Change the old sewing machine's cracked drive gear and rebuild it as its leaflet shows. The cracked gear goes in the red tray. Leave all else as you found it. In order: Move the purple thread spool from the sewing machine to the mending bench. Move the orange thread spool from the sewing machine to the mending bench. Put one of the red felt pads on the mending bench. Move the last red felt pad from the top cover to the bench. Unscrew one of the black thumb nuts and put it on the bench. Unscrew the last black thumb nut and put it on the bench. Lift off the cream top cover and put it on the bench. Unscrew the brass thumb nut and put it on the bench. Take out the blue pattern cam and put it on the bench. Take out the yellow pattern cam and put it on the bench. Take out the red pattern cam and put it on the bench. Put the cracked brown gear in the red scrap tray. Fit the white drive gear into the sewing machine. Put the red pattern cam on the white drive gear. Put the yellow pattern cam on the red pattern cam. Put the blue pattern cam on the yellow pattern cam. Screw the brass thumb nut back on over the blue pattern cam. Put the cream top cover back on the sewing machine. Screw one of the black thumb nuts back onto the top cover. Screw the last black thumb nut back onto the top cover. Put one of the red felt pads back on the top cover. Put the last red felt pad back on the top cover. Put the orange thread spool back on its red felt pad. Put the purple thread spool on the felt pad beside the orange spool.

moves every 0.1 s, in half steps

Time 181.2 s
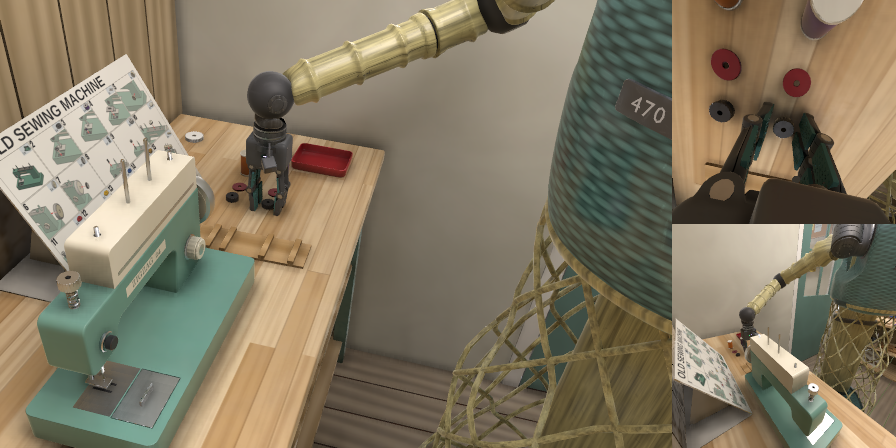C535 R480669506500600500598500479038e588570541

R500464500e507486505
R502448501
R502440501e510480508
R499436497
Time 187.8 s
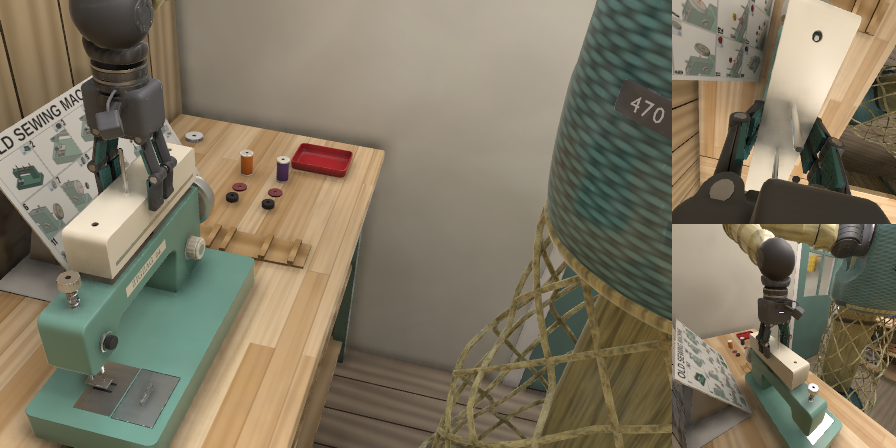C535 R444609418500600500598500478058e485504520

hold
R501484498
R501472498
R501464498
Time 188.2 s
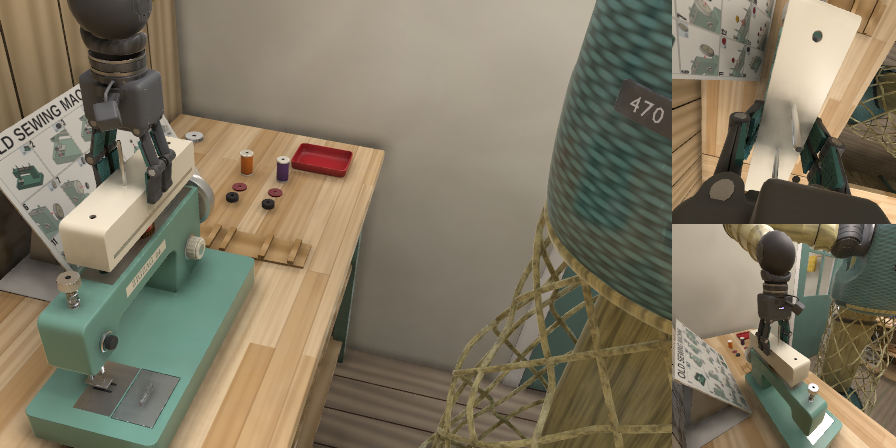C535 R444605418500600500598500478058e486504521

R501462498
R501462498
R501462498
R500462500
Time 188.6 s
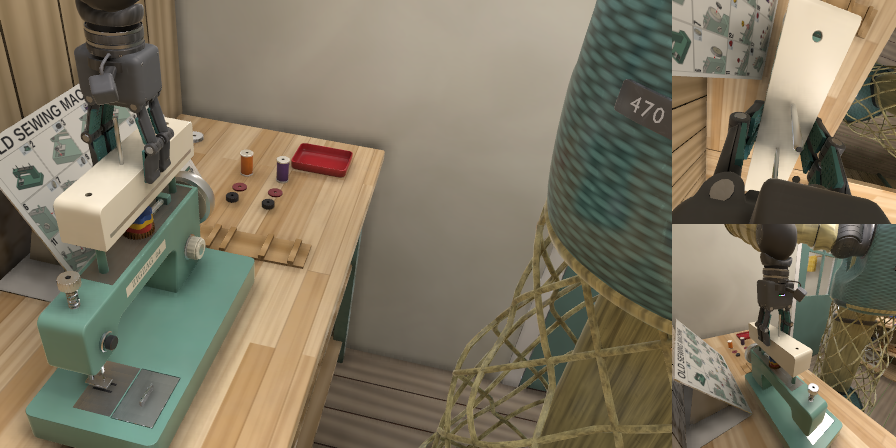C535 R443597417500600500598500478058e488504523

R500462500
R503466499
R501472496
R501484496
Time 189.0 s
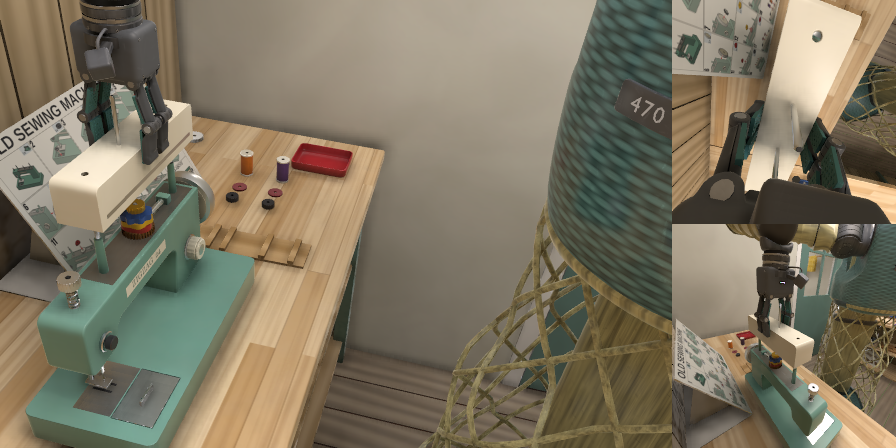C535 R444591417500600500598500478058e490504524

R501492498
hold
hold
R516498491
R532498485
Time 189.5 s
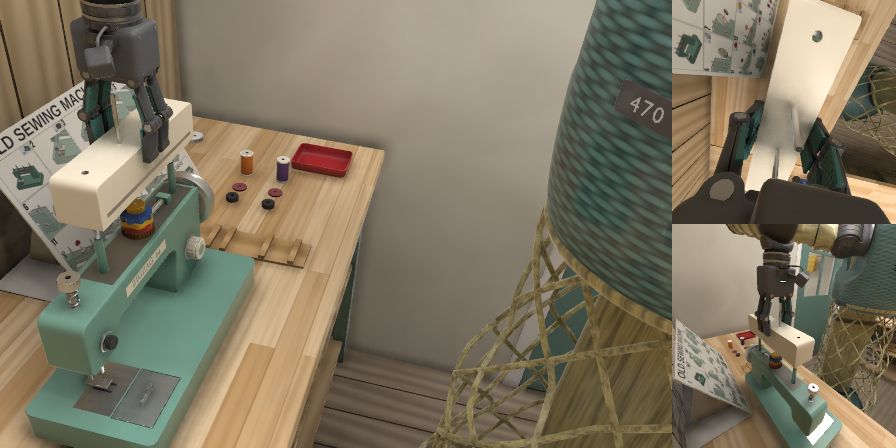C535 R445591417500600500598500478058e490503524

R546496477
R556496473
R564498469
R567502466
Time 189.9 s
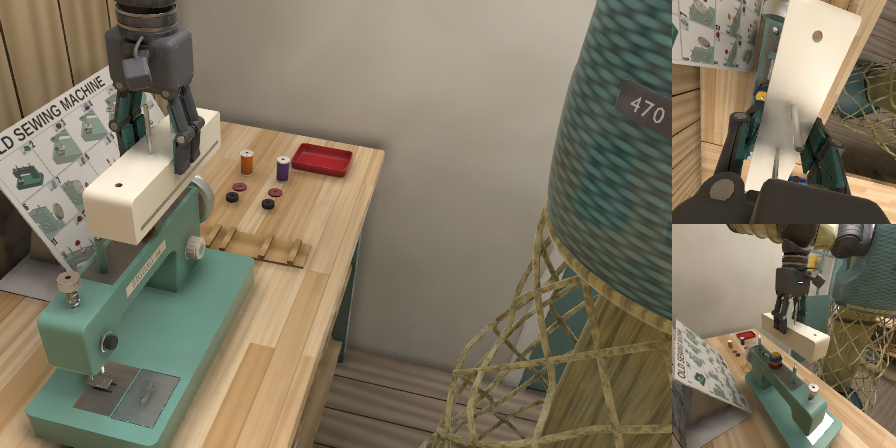C535 R456591412500600500598500478058e489502523

R566510468e485500488
R562524473
R552542478
R545558479
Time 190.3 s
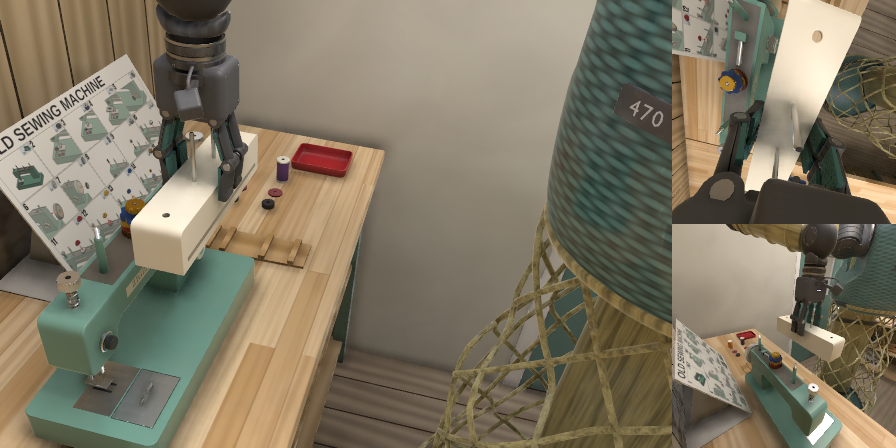C535 R470597406500600501598500478058e484502519

R540568481
R537570482
R534572484
R534574484
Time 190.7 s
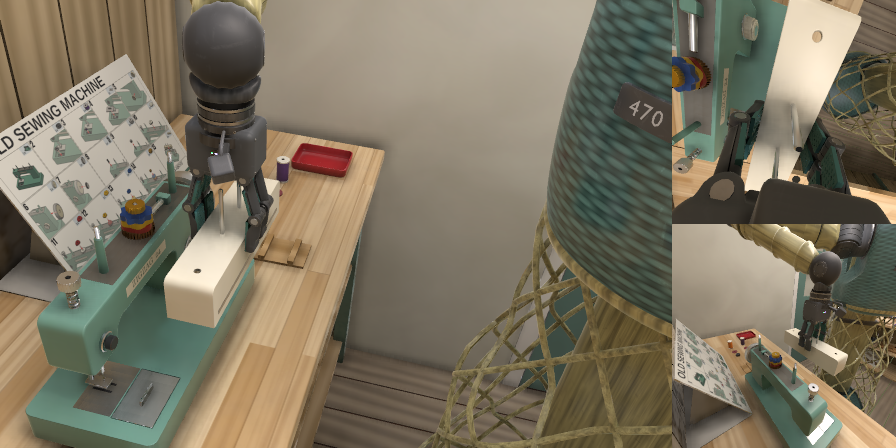C535 R478613402500600501598500478058e475502509

R534574484e458524453
R536574484
R537570487
R533566487
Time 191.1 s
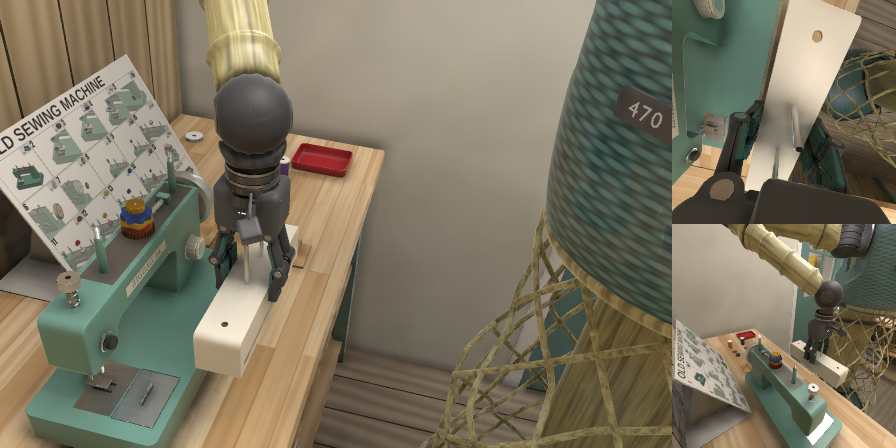C535 R486630399500600501598500478058e465507497

R523560490
R516554493e481536473
R508552497
R504550500
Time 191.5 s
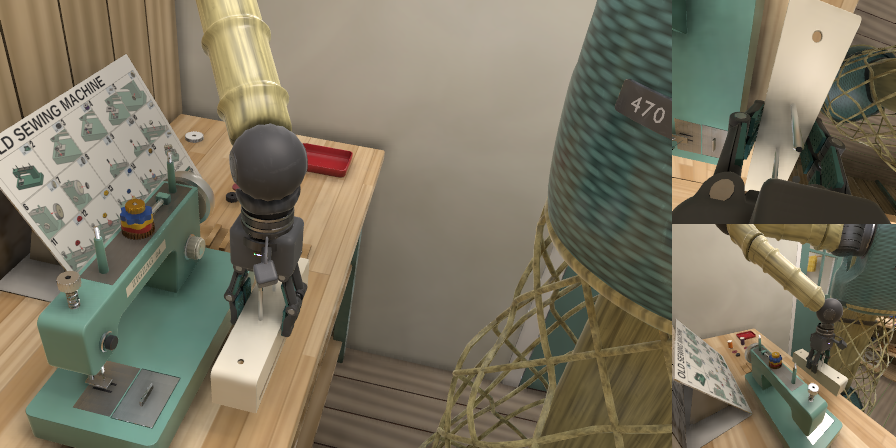C535 R490643397500600500598500478058e459515489

R500550500
R500546500
R500536500
R500524500
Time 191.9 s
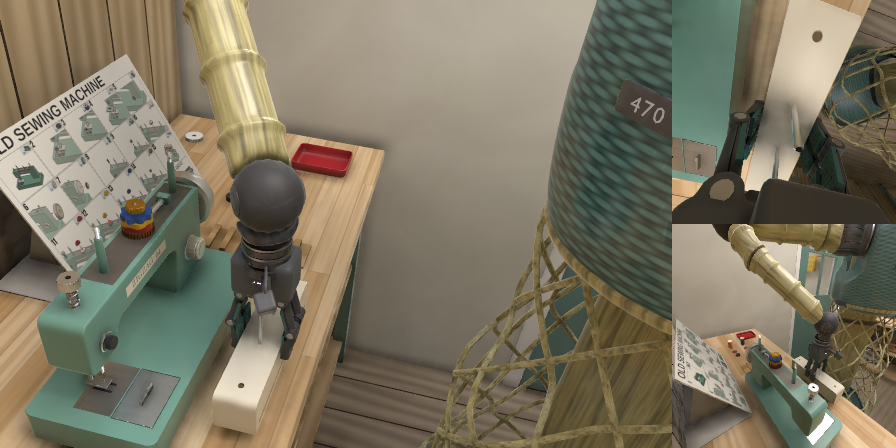C535 R490654397500600500598500478058e457521484

R502512501
hold
hold
R500502500
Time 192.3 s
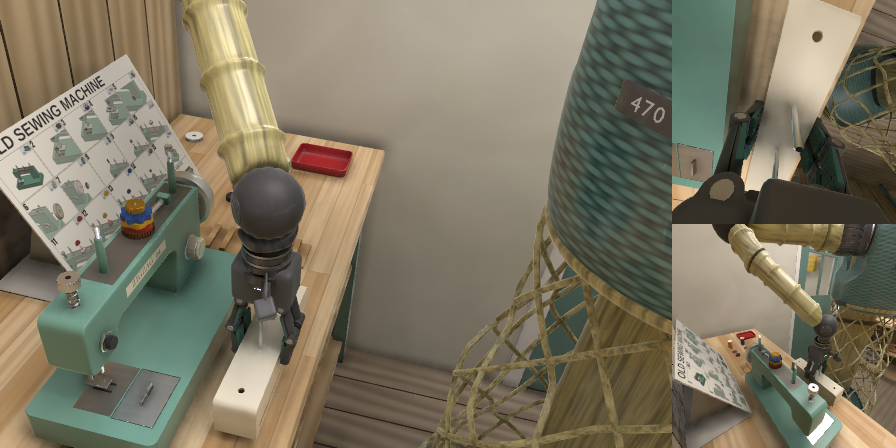C535 R490656397500600500598500478058e457522484

R502510501
R502512501
R500512500
R499510502
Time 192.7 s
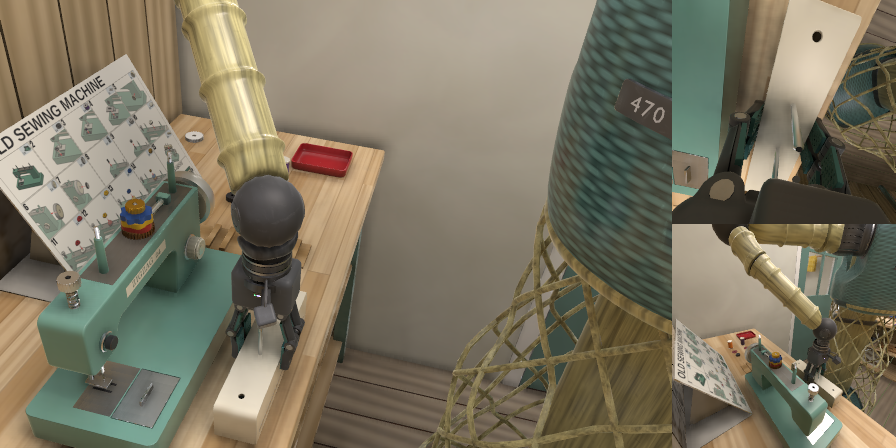C535 R490659397500600500598500478058e456523483

R499510502
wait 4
R501500498
hold
hold
hold
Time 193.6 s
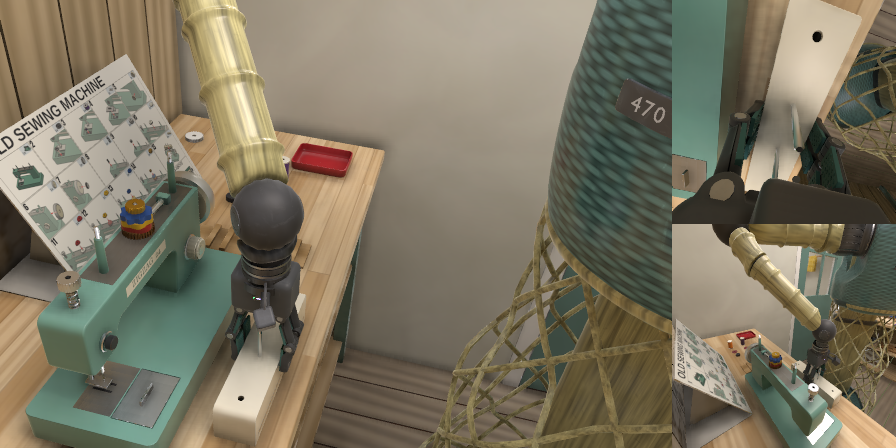C535 R489660398500600500598500478058e456524482

R503500499500500500520
hold
hold
R500500500
